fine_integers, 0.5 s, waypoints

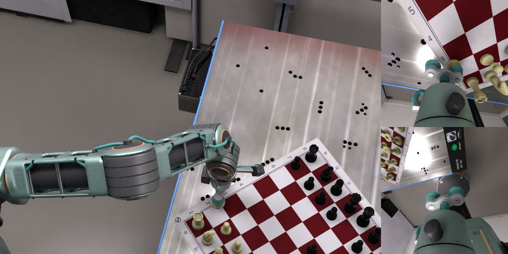R 458 32 271, 0 0 -100, 0 -100 0, 40. L 535 443 25, 0 0 -100, 0 -100 0, 40. Camera 629 -190 1502, -13 47 -87, 97 24 -1
45765,3214,27076,-31411,-2,1,4000,53490,44252,2514,31414,2,-10,4000

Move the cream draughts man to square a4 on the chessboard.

45755,3207,27086,-31411,-3,1,4000,53445,44226,1437,31415,-1,-2,0
